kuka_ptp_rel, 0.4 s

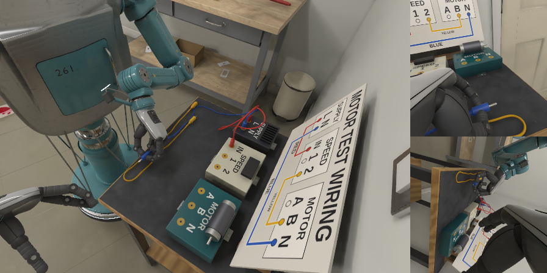R joints 133 74 -141 111 -11 27 21, 520 -256 146, 81 30 -50, -35 94 0, 96, tips 15 -12 123, 21 106 124, 4 106 125. L joints 36 18 -58 127 1 -86 91, 434 -25 39, 15 -55 -82, -97 -22 -3, 2, tips 18 -33 107, 19 -55 110, 7 -45 62. Torso joints 271. Base. Camera 764 -210 579, -38 51 -77, 75 66 7

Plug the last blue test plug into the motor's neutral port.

L: PTP_REL {A1 13.97, A2 -5.01, A3 -3.18, A4 -0.82, A5 3.71, A6 -11.73, A7 -15.00}
L: GRIP(0.0)
L: SET_thumb({thumb_x 1.1, thumb_y -0.3, thumb_z -0.5})
L: SET_index({index_x 0.2, index_y 1.0, index_z -1.0})
